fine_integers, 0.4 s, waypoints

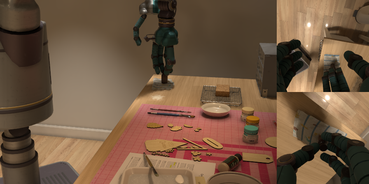R 794 -64 82, 1 6 -100, 18 98 6, 20, tips 0 -24 232, 37 7 233, 0 24 235, -37 3 233. L 849 138 205, -1 -1 -100, 82 -57 0, 130, tips 0 81 232, 37 -77 235, 0 -77 235, -37 -78 235. Camera -305 -1576 558, 50 81 -31, 85 -53 -1
79406,-6407,8184,2797,31208,936,1956,0,-2390,23175,3685,705,23321,0,2397,23489,-3685,303,23313,84940,13810,20458,27803,14491,-161,12965,0,8057,23186,3685,-7741,23469,0,-7738,23468,-3685,-7774,23456

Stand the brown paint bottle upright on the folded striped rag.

79409,-6378,7984,2655,31267,1046,464,0,-1942,22952,3685,782,23328,0,1487,23201,-3685,375,23318,84946,13874,20494,27856,14521,-220,13029,0,8088,23193,3685,-7776,23494,0,-7780,23467,-3685,-7757,23490
